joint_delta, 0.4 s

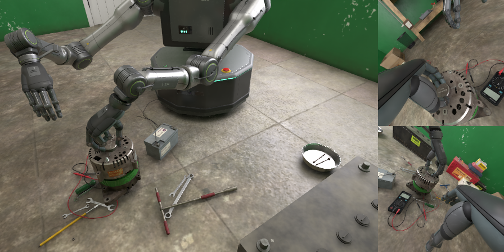R joints 36 48 89 70 -91 -27, 679 -429 292, 0 1 -100, 71 70 0, 114, tips 18 -13 147, 25 124 148, 5 125 149, -15 125 145, -33 123 122. L joints 66 -14 49 18 -76 -25, 771 -163 232, 0 2 -100, -58 81 2, 34, tips 18 -29 148, 29 -80 149, 8 -80 149, -12 -51 67, -26 -50 60. Torso joints 27. Camera 1265 258 761, -76 -21 -62, -25 97 -3

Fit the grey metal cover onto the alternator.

R500499499500500499500 L495499493496511500485t503465488i497519494m499517493r500500500l501500500
